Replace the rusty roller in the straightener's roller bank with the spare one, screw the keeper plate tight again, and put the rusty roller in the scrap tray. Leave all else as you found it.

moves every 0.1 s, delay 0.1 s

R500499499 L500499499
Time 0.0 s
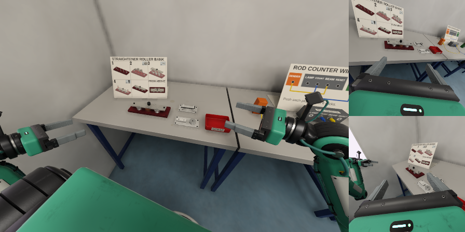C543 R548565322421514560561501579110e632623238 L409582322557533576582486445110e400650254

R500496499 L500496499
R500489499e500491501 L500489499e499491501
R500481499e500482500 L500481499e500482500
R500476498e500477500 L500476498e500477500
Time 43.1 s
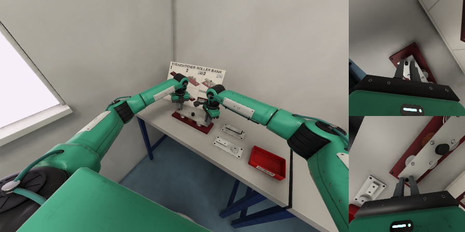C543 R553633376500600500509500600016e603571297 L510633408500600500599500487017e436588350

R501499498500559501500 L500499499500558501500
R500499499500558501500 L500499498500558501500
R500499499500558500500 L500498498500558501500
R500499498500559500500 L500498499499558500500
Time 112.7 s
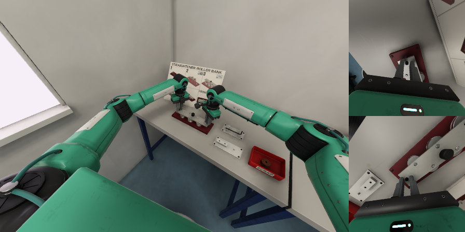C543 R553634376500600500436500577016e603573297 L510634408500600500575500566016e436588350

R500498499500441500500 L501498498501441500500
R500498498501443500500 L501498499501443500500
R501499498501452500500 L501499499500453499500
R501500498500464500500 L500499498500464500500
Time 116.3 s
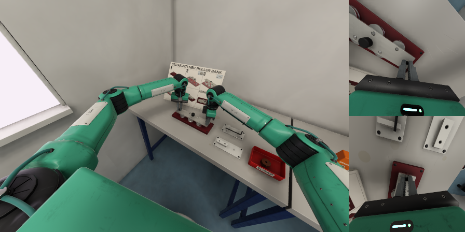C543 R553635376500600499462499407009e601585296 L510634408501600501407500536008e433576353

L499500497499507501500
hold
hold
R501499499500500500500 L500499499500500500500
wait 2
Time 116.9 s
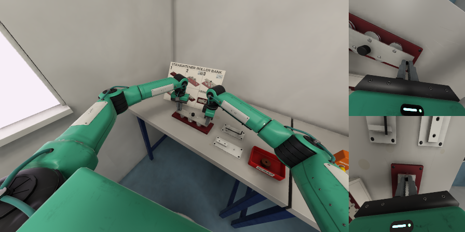C543 R553635376500600499459499409009e600585296 L510634408501600500408500539008e434576353

hold
R500499499500500500500 L500499499500500500500
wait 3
R501499499501488500510 L500499498500488500510
R502499499501475500507 L500500497500475500508
R502499499501461499500 L500500497500460500500
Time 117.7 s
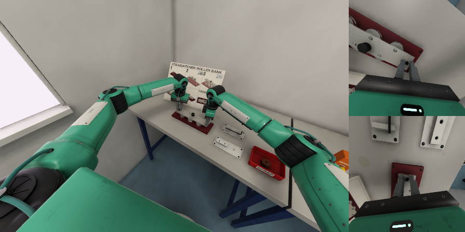C543 R553635376500600500476499403016e601585296 L510634408500600500402500522016e433576353

R501498499501449499500 L500498498500448500500
R500498499500442500500 L500498499500443500500
R501499498500441500500 L500499499500442500500
R501499498500442500500 L501499498500442500500
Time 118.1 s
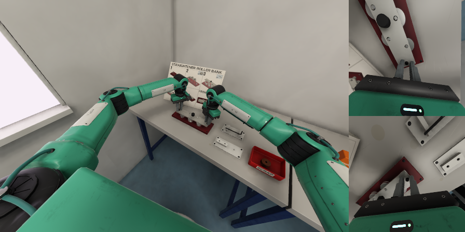C543 R553635376500600500563499422016e602581296 L510634408500600500423499436016e434578353

R500499499501442500500 L501499498501441499500
R500499499501441500500 L501499499501441499500
R500499498500441500500 L500499499500442500500
R500499499500442500500 L500498498500442500500
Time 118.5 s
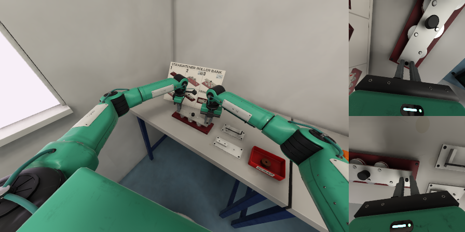C543 R553635376500600500599500488016e602578296 L510634408500600500489500401016e434579352

R500499499501442500500 L500499498501441500500
R501499498501442500500 L500499499501441500500
R501499498500441500500 L501498499501442499500
R500499499500441500500 L501498498500442499500
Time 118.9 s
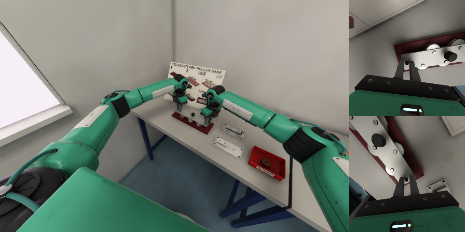C543 R553635376500600500566500575016e603576297 L510634408500600500577500436016e434582352

R500498499500441500500 L500499498500441500500
R500498499501442500500 L500499499500441500500e507510498
R500499498500442500500 L501499499501442500500
R500500498500441500500 L501499499501442500500
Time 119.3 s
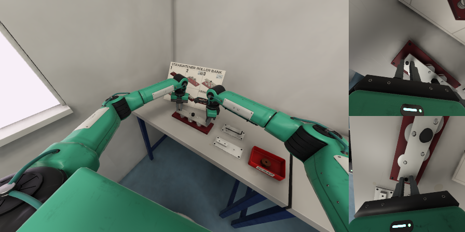C543 R553634376500600500495500600016e603574297 L510634408500600500600500507016e435585351

R500499499500441500500 L501499498500442500500
R501499499501441500500 L500499498500441500500
R500499498500442500500 L500499499500441500500
R501499498500442500500 L500499499501442499500
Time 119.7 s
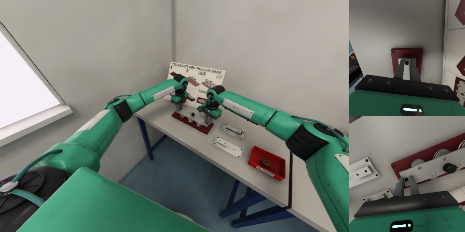C543 R553635376500600500421500561016e603572297 L510634408500600500559500581016e436588350

R500498499500443500500 L501499498501443499500
R500499499501452500500 L500498498500452500500
R500499498500465500500 L501498498500465500500
R501499498500481500500 L501499499500481500500
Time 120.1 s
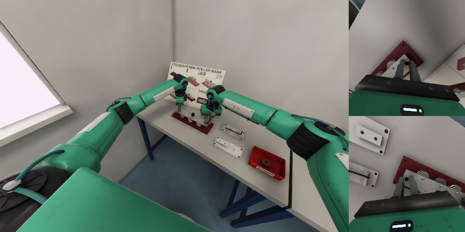C543 R553634376500600500400500491016e603571297 L510634408500600500489500599016e437591350

R500499499500493500500 L500499499500493500500
hold
hold
R501499498500511500484 L501498499500511500484
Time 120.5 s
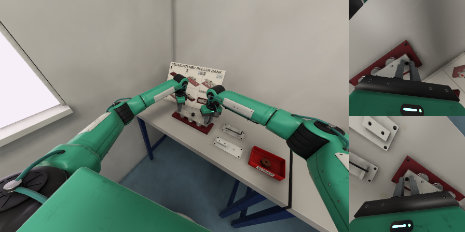C543 R553635376500600500401500488016e603571297 L510634408500600500486500599016e437591349

R501499498500524500500e498506500 L501498499500524500500
R501499499500540500500 L500499498500540501500
R501499499500552500500 L500500498500552501500
R501499499500557500500 L501499499500557500500
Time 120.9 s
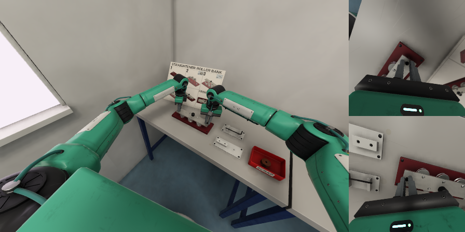C543 R553635376500600500409500542009e603573297 L510634408500600500540500592014e437588350

R500499499500559500500 L500498499500558500500
R500499499500559500500 L500498498500559500500
R500499499500559500500 L500498498500559501500
R500499499500559500500 L500498498500559501500
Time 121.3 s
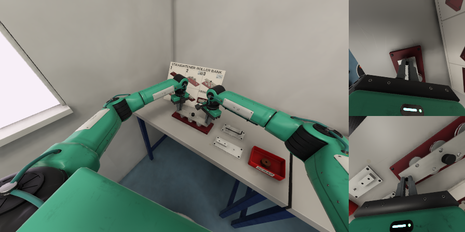C543 R553635376500600500474500596009e603574297 L510634408500600500596500529009e435585351

R500499499500558500500 L500498499500559500500
R500499500501558500500 L500498499499559500500
R500499500501558500500 L500498499500558501500
R500499500501559500500 L500498498500558501500
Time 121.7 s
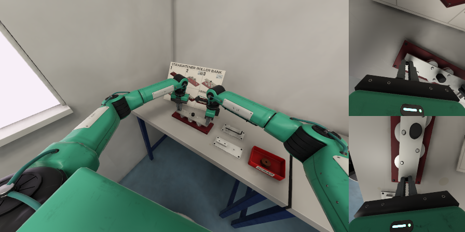C543 R553635376500600500556500583009e603575297 L510634408500600500584500445009e435582352

R500499500500559500500 L500499498500559500500
R500499500500559500500e495510500 L501499498500558500500
R501499501501559500500 L500499498499558501500
R501499501501558500500 L500499498499559501500
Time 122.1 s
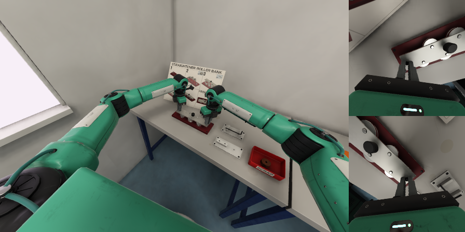C543 R553635376500600499600500499009e602579297 L510634408500600500501500400009e434580352

R501499501501559500500 L501499498500559501500
R501499501501559500500 L500499498500559500500
R501499501501559500500 L500499498499559500500
R502499501501558500500 L500499498499558501500
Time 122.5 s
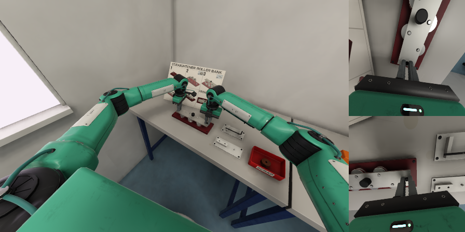C543 R553635376500600499571500430009e602581296 L510634408501600500431501428009e434577353

R502499500500558500500 L500499497499558501500
R502499500500559500500 L500499497500559501500
R502499500500557500500 L500499497500557501500
R502499500500548499500 L500499497499547501500
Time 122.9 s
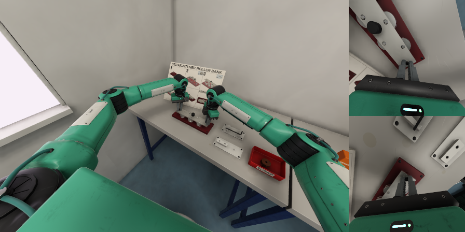C543 R553635376499600499493499400009e601584296 L510634408501600501400501505009e433576353

R502499500500536499500 L500499497499536501500
R502499500500520500500 L499499497500520501500
R502499500501507500500 L499499497500507501500
hold
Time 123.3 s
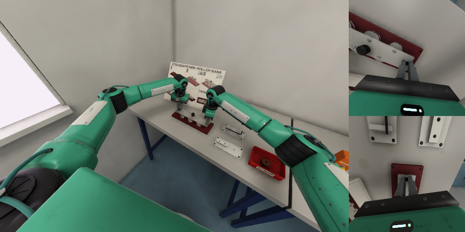C543 R553635376500600499460499408009e600585296 L510634408501600501408500538009e433575353

hold
R500499498500500500500 L500499498500500500500
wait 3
R500499498500500500521 L500499498500500500510
L500499498500500500505
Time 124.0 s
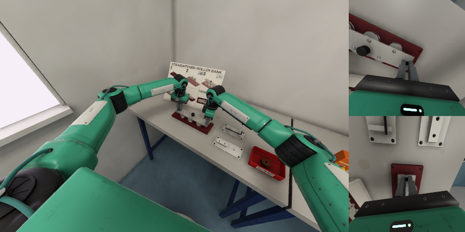C543 R553635376500600499459499409013e600585296 L510634408501600501408500539010e433575353

hold
R501499499
L501498499
R501493499501499500500 L500494499500499500500
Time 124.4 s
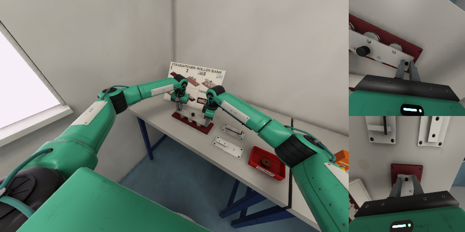C543 R553635376500600499459499409030e600585296 L510634408501600501408500539014e433575353

R502486499 L500488498
R507475494501496499500 L504480495500497500500
R513466487502492499500 L510472492501494499500
R522463476504485499500 L523470486503488497500
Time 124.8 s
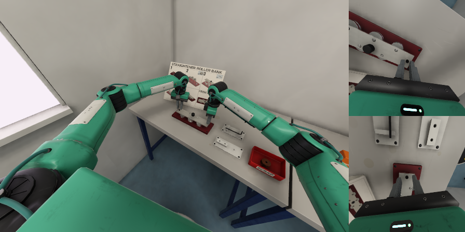C543 R556625373501600501466501406030e605580294 L512627407501600501406501534014e433572353

R532466466505479498500 L534474479505481495500
R539474459506476496500 L543485472506477493500
R542482454506475495500 L546494468507476491500
R543487452505474495500 L548500465506475490500
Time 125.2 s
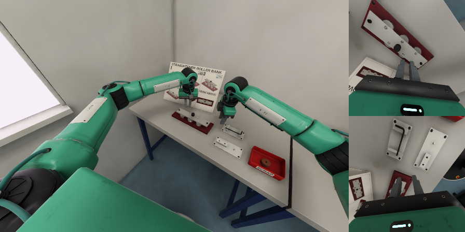C543 R570614358504599511499511401030e626576281 L528620396509599511400508504014e437571354

R545489452504474494500 L549503464505474489500
R545490452504474494500 L550504463504474488500
R545490451505474493500 L549504463504474487500
R545490451505474492500 L549504463503474487500
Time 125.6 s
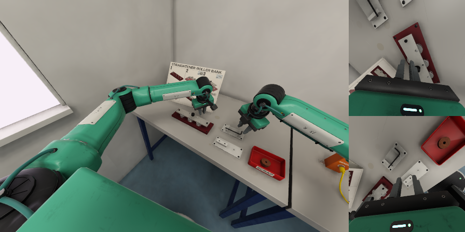C543 R589610337507598521538516409030e645574257 L549622381519595523409526467014e447576353

R544490451504475492500 L549505463503475486500
R544490452503475491500 L549504464503476485500
R543490452504475491500 L548504465502477485500
R543489452504475490500 L547508469501480487500e542521486
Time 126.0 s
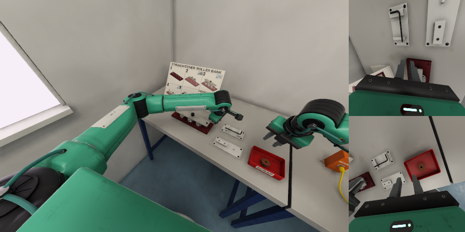C543 R611605314510594531574514434030e657570226 L573624364528589536437545437014e462582351

R542489452503476489500 L545514475501486490500
R541489454503477489500 L539518485501492494500
R539489457503478489500 L530519493
R531491466503482491500 L518514498
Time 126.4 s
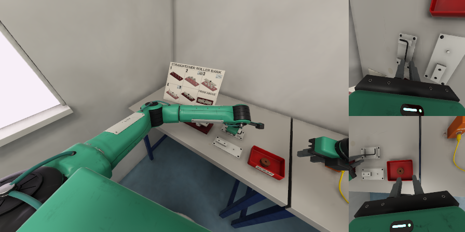C543 R626601297513591539591505459030e657563192 L588631359530587540448550431014e478588345

R520494477502488494500 L507506499
R509497488501494497500 L500501501
R502498496500498499500
hold
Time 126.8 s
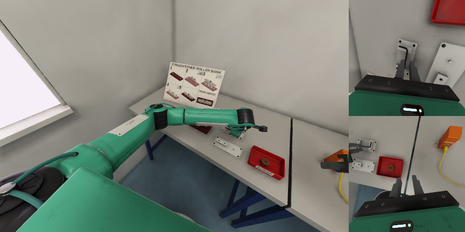C543 R632600291513590542596500470030e655560180 L590633359530587540447550431014e480589344

hold
hold
hold
hold
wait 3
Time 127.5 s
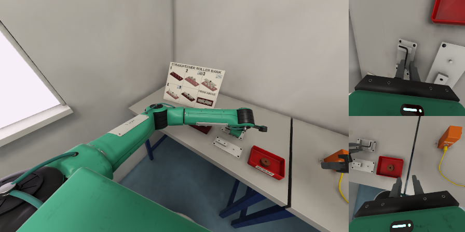C543 R632600291513590542595500470030e654560180 L590633359530587540447550431014e480589344

R498499500 L498499500
L497499500
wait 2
R498499499
hold
L500501501
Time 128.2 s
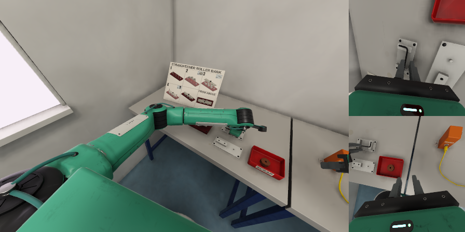C543 R632600291513590542595500470030e655560181 L590633359530587540447550431014e480589344

L501503503
L502507505
L503511507
L503512507
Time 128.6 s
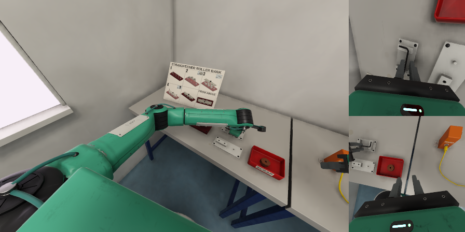C543 R632600291513590542595500470030e655560181 L591637361530587540447550431014e481590343

L503510506
L502507504
L501504502
hold
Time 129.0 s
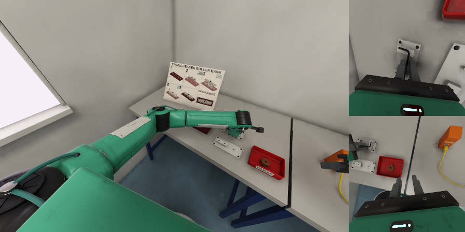C543 R632600291513590542595500470030e655560181 L592640363530587540447550431014e482591342

hold
L499499499
hold
L499499499500500500486
hold
